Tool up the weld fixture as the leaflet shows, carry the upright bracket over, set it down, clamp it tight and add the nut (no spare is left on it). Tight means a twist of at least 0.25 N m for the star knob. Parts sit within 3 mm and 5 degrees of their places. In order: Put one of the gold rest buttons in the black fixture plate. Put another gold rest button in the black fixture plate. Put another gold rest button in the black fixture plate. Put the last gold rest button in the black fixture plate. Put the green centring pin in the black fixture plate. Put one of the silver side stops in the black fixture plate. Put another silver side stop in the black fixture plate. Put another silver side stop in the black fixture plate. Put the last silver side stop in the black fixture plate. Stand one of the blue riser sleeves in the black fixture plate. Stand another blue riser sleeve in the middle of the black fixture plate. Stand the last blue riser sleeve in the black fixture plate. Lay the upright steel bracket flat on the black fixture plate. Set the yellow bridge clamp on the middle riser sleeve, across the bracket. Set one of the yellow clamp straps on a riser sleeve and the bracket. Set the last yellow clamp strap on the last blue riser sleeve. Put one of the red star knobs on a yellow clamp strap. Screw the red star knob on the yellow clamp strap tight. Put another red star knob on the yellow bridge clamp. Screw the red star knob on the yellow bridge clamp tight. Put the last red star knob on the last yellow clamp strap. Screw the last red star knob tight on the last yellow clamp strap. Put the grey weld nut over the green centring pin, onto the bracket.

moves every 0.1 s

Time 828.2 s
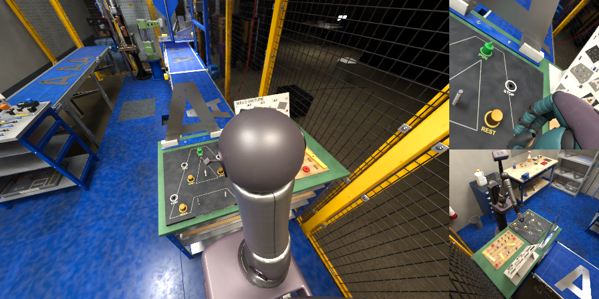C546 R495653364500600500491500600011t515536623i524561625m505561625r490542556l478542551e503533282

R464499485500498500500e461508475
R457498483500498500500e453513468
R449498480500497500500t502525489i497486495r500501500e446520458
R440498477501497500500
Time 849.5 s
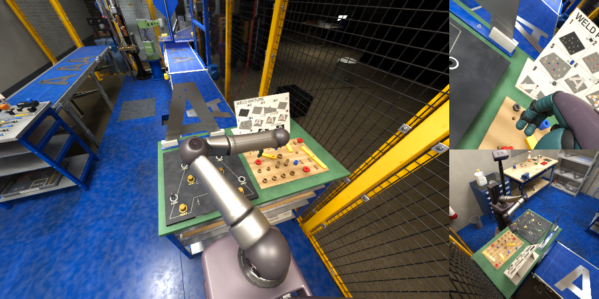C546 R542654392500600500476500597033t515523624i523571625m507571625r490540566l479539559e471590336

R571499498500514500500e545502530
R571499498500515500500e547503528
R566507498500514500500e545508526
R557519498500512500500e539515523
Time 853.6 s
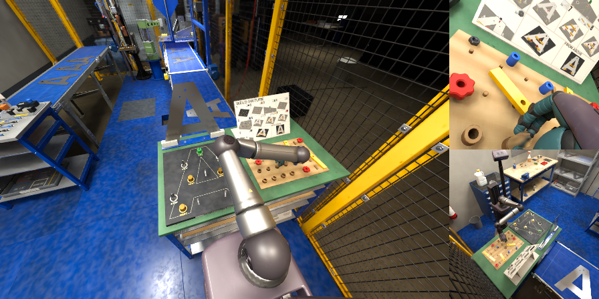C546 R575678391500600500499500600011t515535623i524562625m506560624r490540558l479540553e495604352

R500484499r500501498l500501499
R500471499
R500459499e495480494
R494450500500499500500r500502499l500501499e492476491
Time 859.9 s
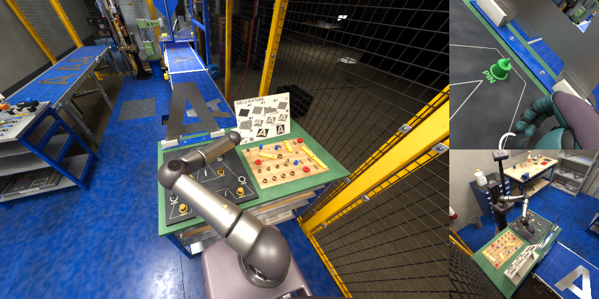C546 R486675410500600500443500582030t515525624i524569625m507569624r490540560l479540554e453604321

R503448499t500497501r500500503l500499503e501477494
R514446498500502500500r500500502l500500502
R532454495500505500500r500500502
R552469493500508500500r500500502l500500502
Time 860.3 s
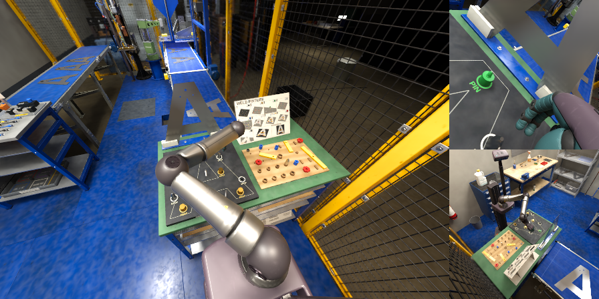C546 R489661409500600500445500583033t514523625i524570625m507571625r490541563l478539557e454596320

R566482491500510500500r500500502e519489519
R573491490500512500500r500500502l500500502e522495524
R574495489500512500500r500500502e525498527
R575497489500512500500l501500501e529498529
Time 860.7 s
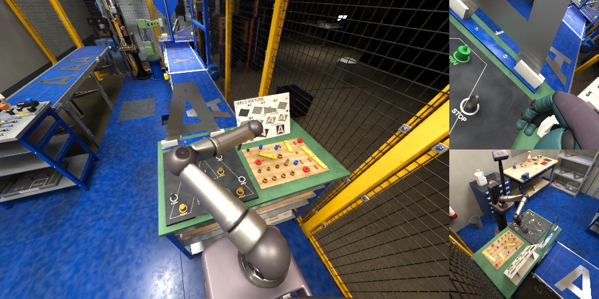C546 R514656406500600500457500590033t514523625i524570625m507571625r490540566l478539559e460593327

R575497489500512500500e532498530
R575498489500513500500e535499530
R575497489500513500500e538499530
R575498489500512500500e542500530
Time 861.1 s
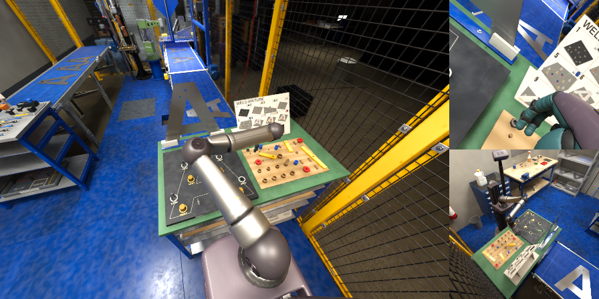C546 R535655403500600500469500595033t514523625i524570625m507571625r490540566l479539559e471592337

R575497489500512500500e544501529
R575498489500512500500e546501527
R575497489500512500500e548502525
R575498489500512500500e550503523
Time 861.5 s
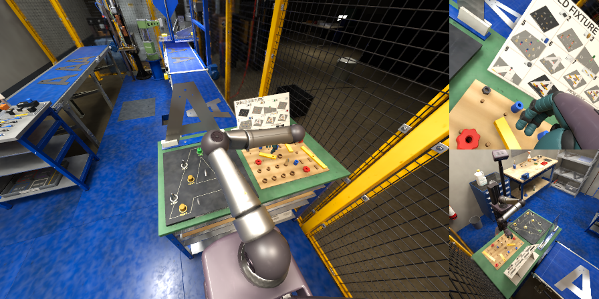C546 R562654399499600500483500599033t514523625i524570625m507571625r490540566l479539559e486592346

R575498489500513500500e552504521
R570505489500512499500e550506518
R562517490500511499500e545513516
R547528493500508499500
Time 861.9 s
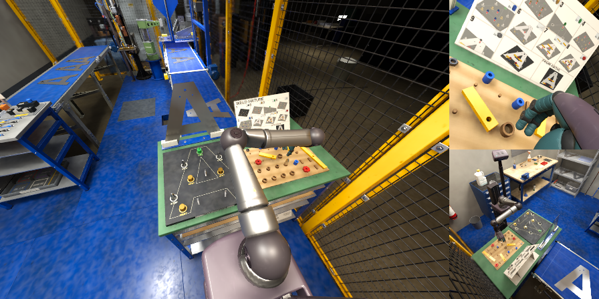C546 R584657396500600500496500600033t514523625i524570625m507571625r490540566l479539559e502594352

R529534495
R514530497
R505518498
hold
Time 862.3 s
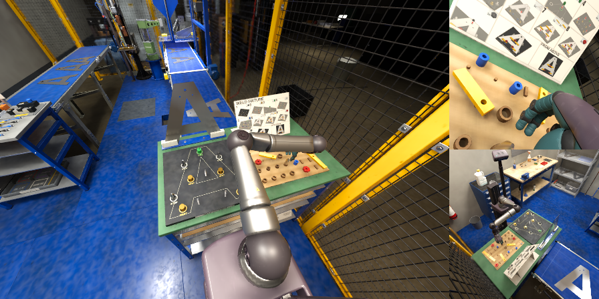C546 R590666396500600500499500600033t514523625i524570625m507571625r490540566l479539559e508599355

R500502499
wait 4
R499499499
hold
hold
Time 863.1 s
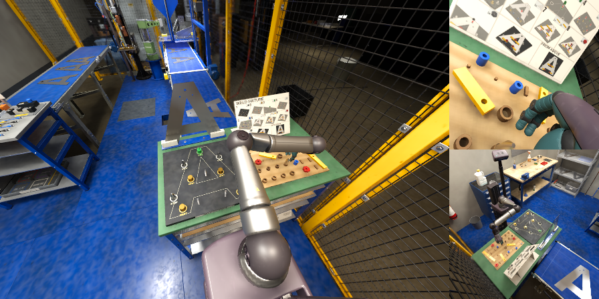C546 R590666396500600500499500600033t514523625i524570625m507571625r490540566l479539559e508600355

R499499499
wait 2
R500511498
R500523497
R500531497e503519504
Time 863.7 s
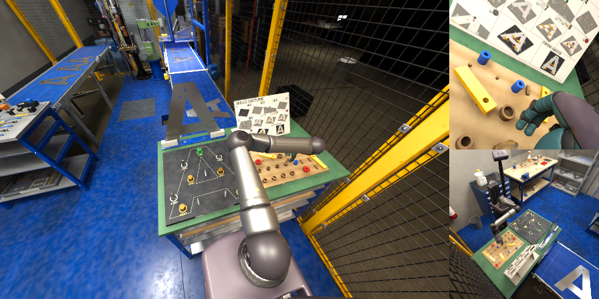C546 R589669396500600500499500600033t514523625i524570625m507571625r490540566l479539559e508601355

R500530498
R500521498
hold
hold
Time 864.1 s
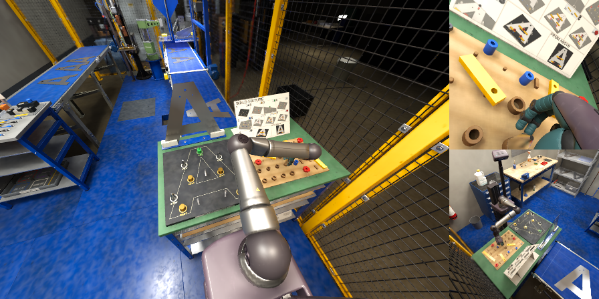C546 R589677395500600500499500600033t514523625i524570625m507571625r490540566l479539559e509605356

Rt501507500i500495500m500494500
Rt501513500i500489500m500488500
Rt500513500i500489500m500488500
Rt500504499i500499500m500498499
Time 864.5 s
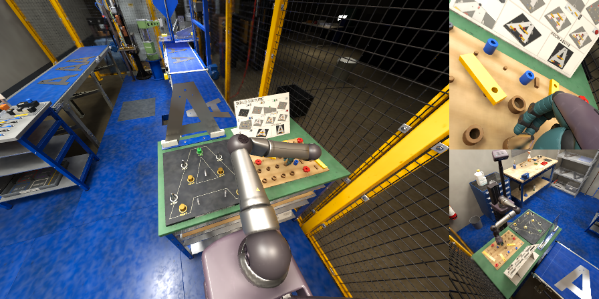C546 R589678395500600500499500600015t515533625i524562626m507562626r490540566l479539559e509606356

Rt501511495i499498498m499496496r500500498l500500499
Rt503522490i498492496m499491494r500500497l500500497
Rt503527488i498487495m499487494
Rt502524489i498486495r500500497l501500497
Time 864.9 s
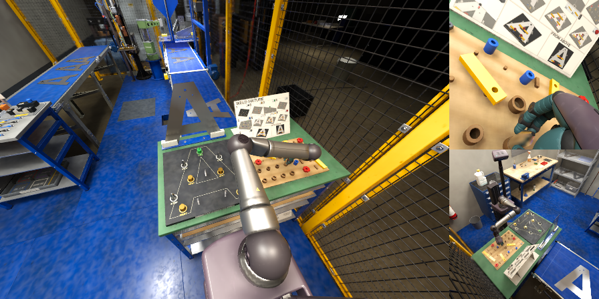C546 R589678395500600500499500600011t516536623i524563625m506562624r490540564l479539557e509606356

Rt501516494i498489497m500490497r500500497
Rt501514495i498490497l501501498
Rt501515495r500500497l500500498
Rm500491496l500500498
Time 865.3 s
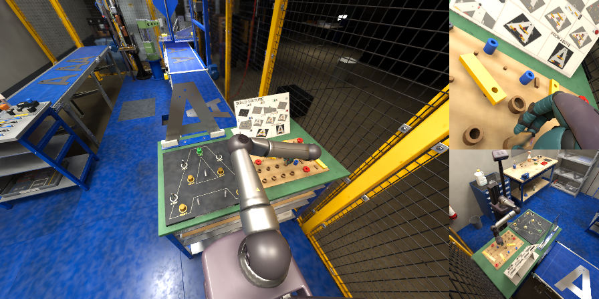C546 R589678395500600500499500600011t516536623i524562625m506562625r491540561l479540555e509606356

hold
R500494499t501517494i498491497r499501498l500501498
R500484499
R500472499
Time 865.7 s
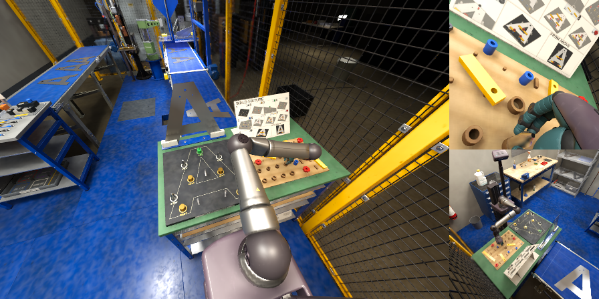C546 R589676395500600500499500600012t516535624i524562625m506561625r490541558l479540552e509605356

R500461499r500501498l500501499
R496452498e493477494
R488445494500498501500t501520492i498490496m500490496r500501499l500501499e487475492
R474450489500496501500t501523491i498488496m500489495r500502499
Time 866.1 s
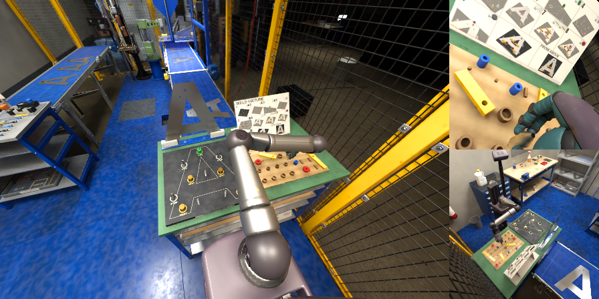C546 R588662395500600500499500600011t516535624i524562625m506561625r490542556l478541551e506598354

R457465482500493500500t501525489i498487495m500488494
R444481477500491500500
R437492474500490500500e448488478
R434497473500489501500e447491475
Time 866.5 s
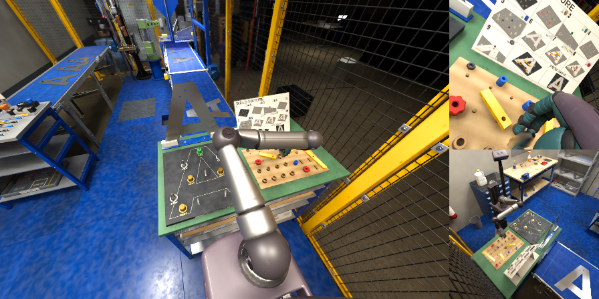C546 R573653389500600500490500600011t515536623i524561625m506561625r490543556l478542551e493591348

R434499472499489501500e446493472
R434499472499489500500e447493468
R434499472499489500500e447494464
R434500472500489500500e448496460
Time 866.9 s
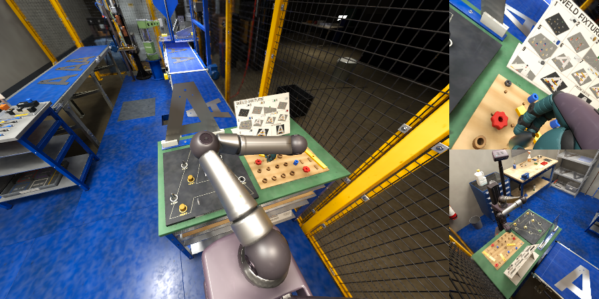C546 R551653380500600500478500598011t515536623i524561625m506562625r490543556l478542551e476588338

R434500472500489501500e450496456
R436504473500489501500e452499454
R438511474500490501500e456503453
R448522478499491500500e464510461
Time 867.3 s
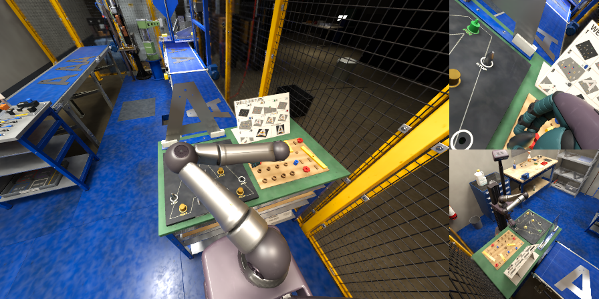C546 R530654372500600500466500594011t515536623i524561625m506562625r490543556l478542551e460588324

R461535483499493500500e475516475
R476542489e486521490
R488541494500498501500
R496532497
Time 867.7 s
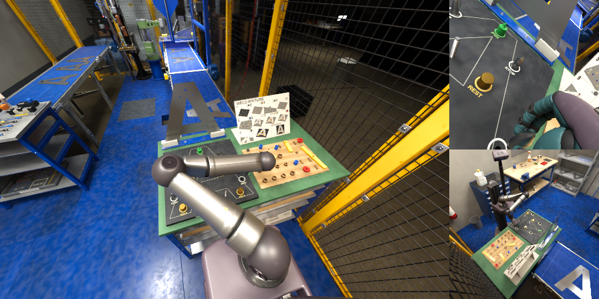C546 R519665368500600500461501592011t515536623i524561625m506562625r490543556l478542551e453594318

R500518498
hold
hold
hold
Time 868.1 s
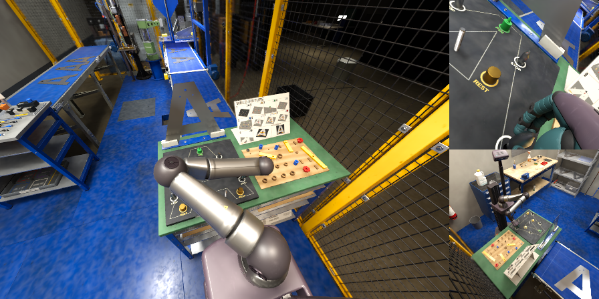C546 R519671367500600500461500592011t515536623i524561625m506562625r490543556l478542551e453596319

hold
hold
hold
R502499500
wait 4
R501504500
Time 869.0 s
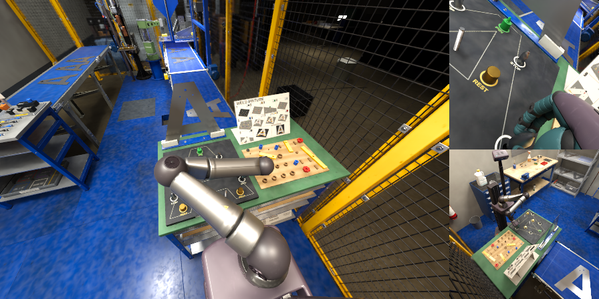C546 R519671367500600500461500592011t515536623i524561625m506562625r490543556l478542551e453596319

R501508500t501523490i497486495m500487494
R501511500
R501511499
hold
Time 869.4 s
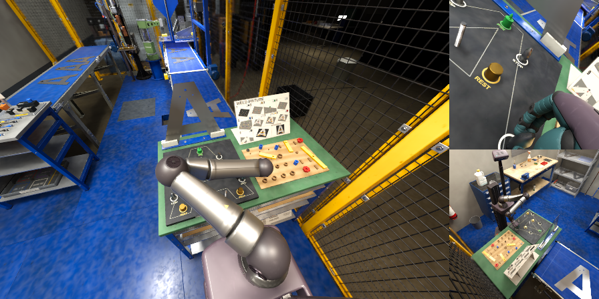C546 R519675367500600500460500592011t515536623i524561625m507562625r490543556l478542551e453597320

hold
hold
hold
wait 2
R501503500
